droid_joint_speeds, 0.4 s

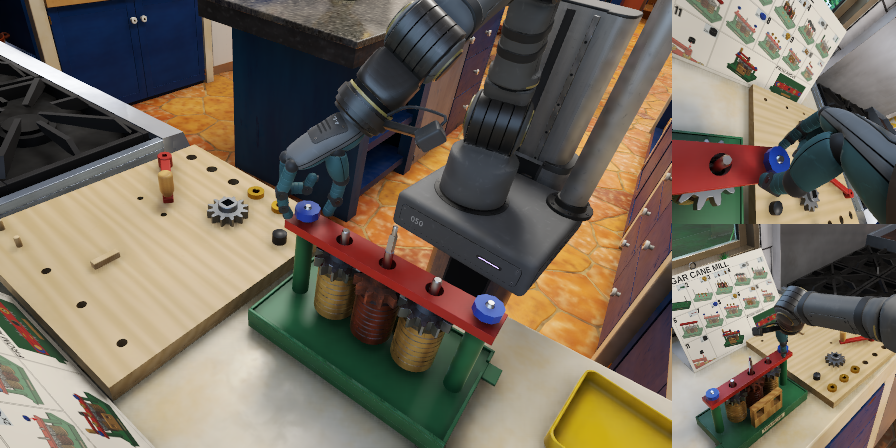R joints -17 7 -13 100 -28 46 52, 527 -17 161, 0 0 -100, 84 -55 0, 21, tips 13 15 104, 12 63 105, 6 36 62. Torso joints 532. Base. Camera 846 267 471, -63 -48 -61, -67 74 11

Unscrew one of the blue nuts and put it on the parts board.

[-0.17, 0.38, -0.07, -0.48, -0.12, 0.80, 1.07, 0.73, 0.000, 0.000, 0.000, 0.000, 0.000, 0.000, 0.000, 0.000, 0.000, 0.000, 0.000, 0.000, 0.000]
